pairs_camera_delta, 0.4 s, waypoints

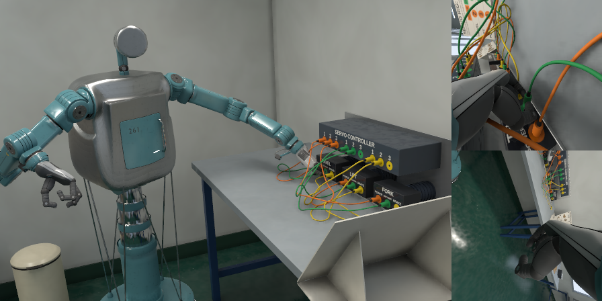R -465 165 1285, 12 96 -27, 95 -3 32, 12, tips 17 28 107, 18 66 108, 6 44 74. L 398 99 1901, 67 58 46, -30 -35 88, 4, tips 18 -33 106, 18 -59 108, 7 -45 62. Base. Camera 653, -7 -96 -26

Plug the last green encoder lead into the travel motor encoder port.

R: position x=+0 y=+0 z=+0 grip=-1 thumb thumb_x=+0 thumb_y=-1 thumb_z=+0 index index_x=+0 index_y=+0 index_z=+0 middle middle_x=+0 middle_y=+0 middle_z=+0 | L: position x=+14 y=-2 z=+4 rotation rx=-0.8 ry=+0.4 rz=+2.0 grip=-3 thumb thumb_x=+0 thumb_y=-3 thumb_z=-2 index index_x=+1 index_y=+5 index_z=-3 middle middle_x=+0 middle_y=+0 middle_z=+0 | base forward=+0 left=+0 turn_left=+0.0
